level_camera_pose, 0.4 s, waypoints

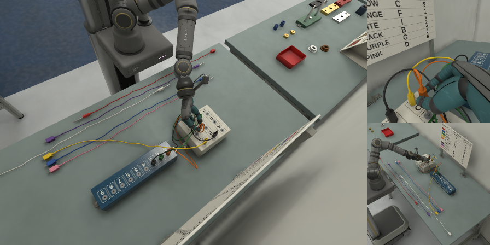R 117 617 326, 65 62 -45, -54 -4 -84, 3, tips 13 29 104, 13 50 105, 6 38 53. Base. Camera 747, 8 87 48, 100 -10 0
R529654332565562455446496416003t500500500i500500500m500500500 B500500500

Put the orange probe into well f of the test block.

R529655332565562455446496416000t501506498i501494498
